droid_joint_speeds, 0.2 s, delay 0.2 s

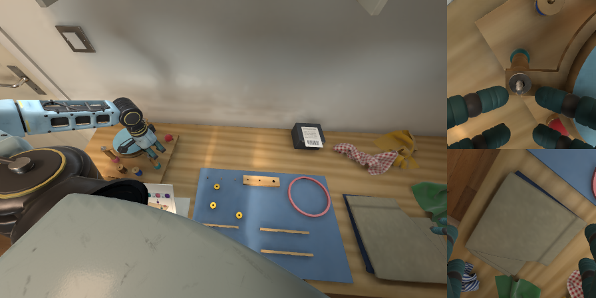R joints 86 94 -88 113 90 -88 -41, 378 -439 282, 0 0 -100, 50 87 0, 112, tips 19 -66 131, 19 66 131, -19 66 131, -19 -66 131. L joints 76 102 -109 117 76 -59 -82, 293 456 126, 0 0 -100, 17 99 0, 19, tips 19 18 109, 19 -18 109, -19 -17 109, -19 17 109. Torso joints 802. Base. Head 29 57. Camera 113 34 709, 47 26 -84, 48 -88 0

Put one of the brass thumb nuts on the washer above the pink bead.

[0.02, 0.00, 0.02, 0.00, 0.02, -0.04, 0.00, 0.00, 0.000, 0.000, 0.000, 0.000, 0.000, 0.000, 0.000, 0.000, 0.000, 0.000, 0.000, 0.000, 0.09, 0.09, 0.17, 0.17, 0.07, -0.26, 0.27, 0.79, 0.000, 0.008, 0.000, 0.000, -0.007, -0.001, 0.000, -0.011, 0.000, 0.000, 0.006, 0.000, -0.015, 0.000, 0.000, 0.00, 0.00, 0.00]
